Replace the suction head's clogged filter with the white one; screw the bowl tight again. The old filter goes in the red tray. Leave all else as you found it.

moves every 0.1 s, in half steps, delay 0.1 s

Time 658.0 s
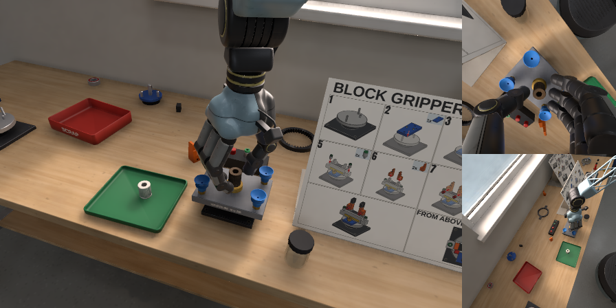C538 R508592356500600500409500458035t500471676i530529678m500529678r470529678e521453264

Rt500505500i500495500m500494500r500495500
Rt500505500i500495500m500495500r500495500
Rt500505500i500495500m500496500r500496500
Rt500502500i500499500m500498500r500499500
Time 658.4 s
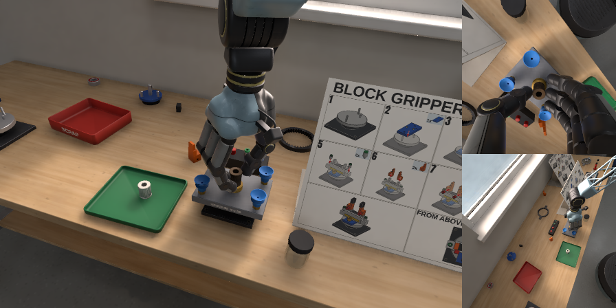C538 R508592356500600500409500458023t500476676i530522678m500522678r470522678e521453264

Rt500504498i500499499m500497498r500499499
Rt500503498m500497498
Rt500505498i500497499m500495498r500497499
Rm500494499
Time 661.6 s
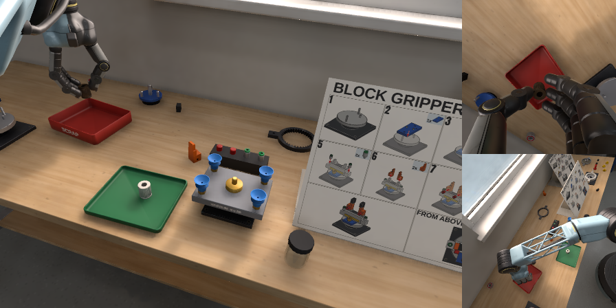C538 R407587427501600499409500458021t500478675i530518677m500522679r470518677e452503320

R499546506t500503500m500493498e506524508
R501526502
R500514500
R500504500
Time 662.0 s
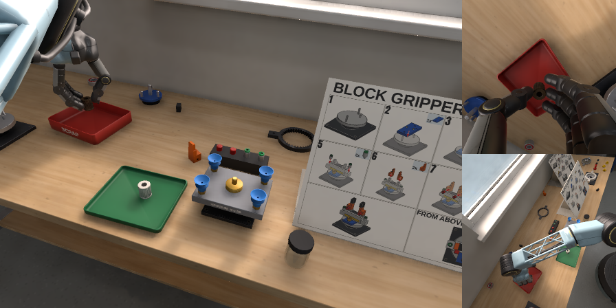C538 R406596428501600500409500458021t500477676i530518677m500522679r470518677e451510322

hold
hold
hold
hold
R500514500
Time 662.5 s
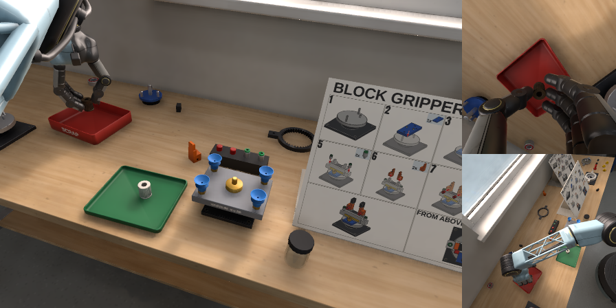C538 R406596428500600500409500458021t500477676i530518677m500522679r470518677e451510322

R500528500500500503500
R500544500
R503548500
R502544499
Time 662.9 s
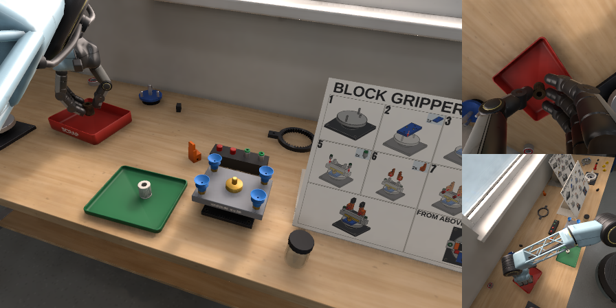C538 R406601428499600500409499458021t500477676i530518677m500522679r470518677e452512323

R499532498
R499518498
R499510498
hold
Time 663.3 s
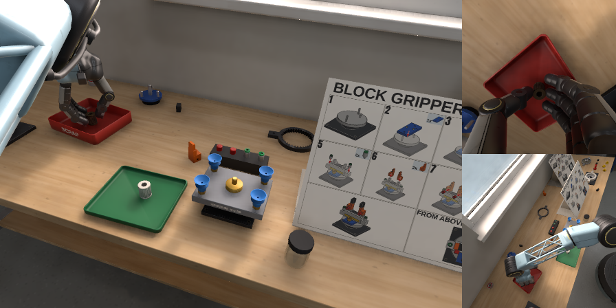C538 R406608428499600500409499458021t500477676i530518677m500522679r470518677e452515324

hold
hold
hold
R500500500500502497500t500503499m500495498
Rt500501500m500498500
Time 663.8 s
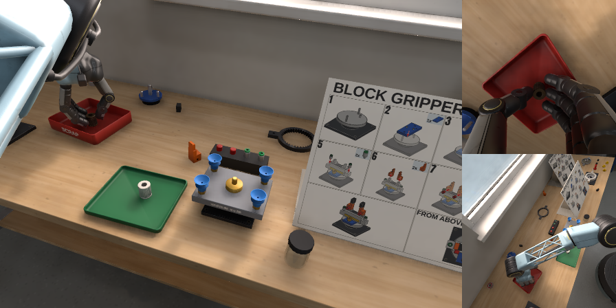C538 R406608428499600500409499458021t500477676i530518677m500522679r470518677e452515324

Rt500499500m500501500
Ri500501500r500501500
R502498499500502500500t500499500i500502500m500501500r500502500
R500496500t500499500m500501500
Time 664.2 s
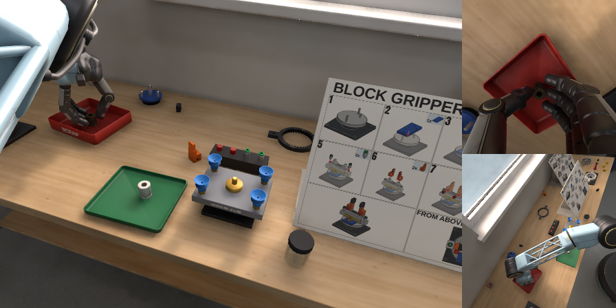C538 R406608428501600500409501459023t500476676i530518677m500523679r470518677e451515324

R500486500t500496500i500504500m500503500r500504500
R500472500t500493500i500507501m500506500r500508501
R503448498t500493500i500508501r500508501
R508428491i500507501r500507501
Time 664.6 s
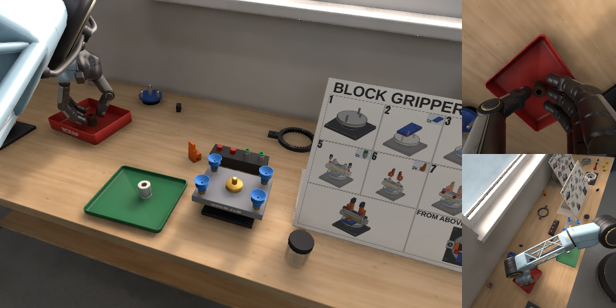C538 R406606428501600500409501460029t500473676i530522677m500526679r470522677e451514323

R523422473m500501499
R537432453
R555456432
R562478422r500501500e588406458
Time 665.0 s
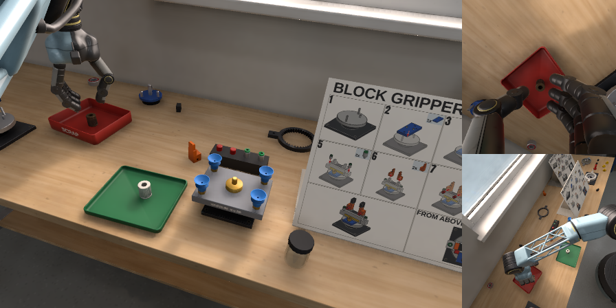C538 R410592423501600500408501460037t500469676i530529678m500529678r470528678e457500319

R570494413
R579498405
R585498396498498501500
R589498388
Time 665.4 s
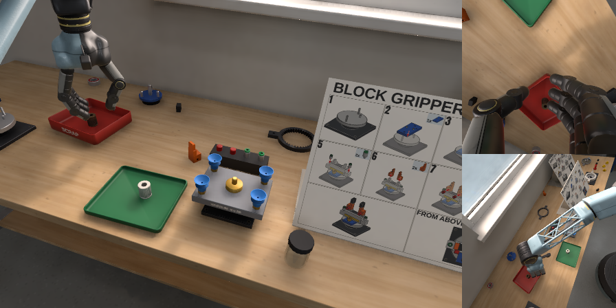C538 R423590407501600501408501460037t500468676i530529678m500529678r470529678e475481309

R593498387
R593500387
R591500388
R588504393e557446426
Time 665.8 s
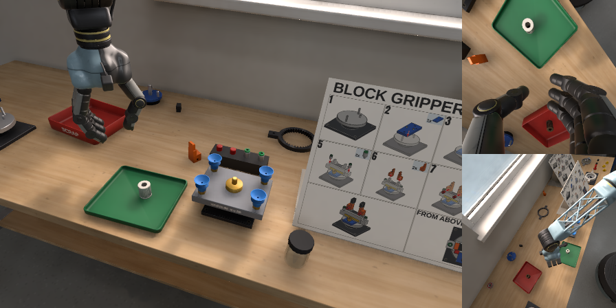C538 R441589385500600501409501459037t500468676i530529678m500529678r470529678e489463294

R579510405
R561524425
R542534449497500500500
R523536471
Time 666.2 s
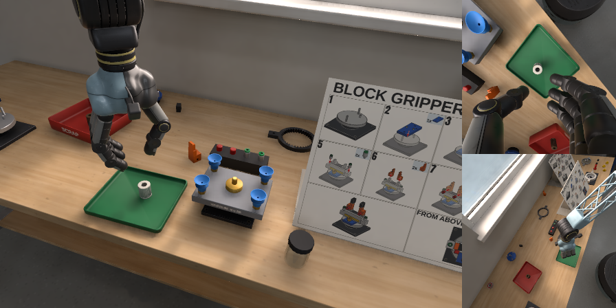C538 R457591365500600501409501459037t500468676i530529678m500529678r470529678e498454280

R511530487
R502518496
R500510500
hold
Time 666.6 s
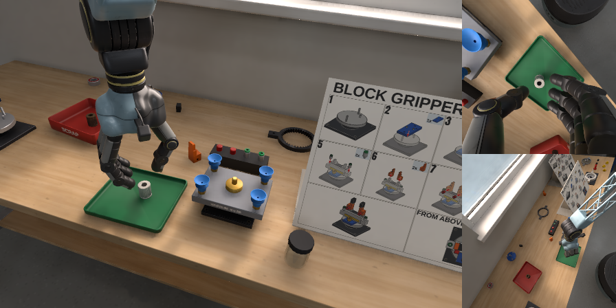C538 R460597362500600500409500459037t500468676i530529678m500529678r470529678e500454281

hold
R500500500
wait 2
R500508500
R500516500
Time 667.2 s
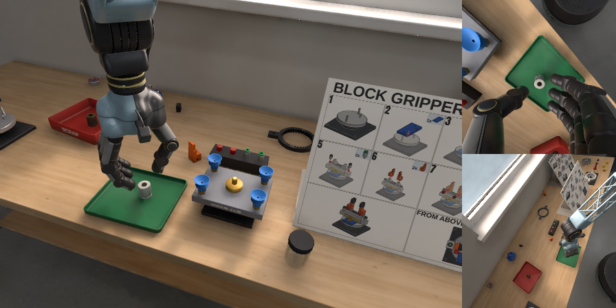C538 R460598362500600500409500459037t500468676i530529678m500529678r470529678e500455281

R502530499
R502540499
R500540497
R499532498
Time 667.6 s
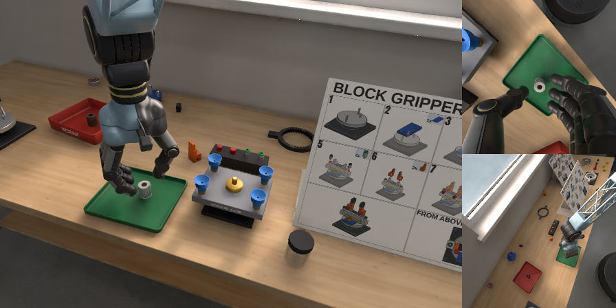C538 R460603361500600500409500459037t500468676i530529678m500529678r470529678e500457284

R499518498
R502510499
R502504499
hold
